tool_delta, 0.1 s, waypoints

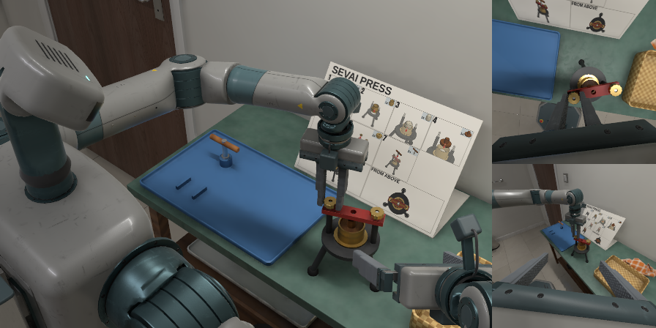R 203 713 613, -17 58 80, 98 16 9, 128. L 142 938 978, 0 100 0, 92 0 -39, 29. Base. Camera 1133, -3 65 76, 100 4 0

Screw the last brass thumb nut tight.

R500500500501500499500 L500500500500500593490 B500500500
